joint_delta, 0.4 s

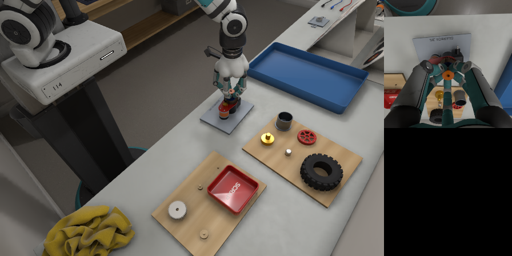R joints -38 42 97 0 41 6, 506 347 102, 0 0 -100, 85 52 0, 19, tips 0 -18 146, 17 -6 146, 11 14 147, -11 13 147, -17 -5 146. Torso joints 780. Camera 849 -212 680, -46 46 -76, 78 62 -9

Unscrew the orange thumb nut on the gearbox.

R500500498502502015485t500520488i471510480m481476479r521476479l527511480
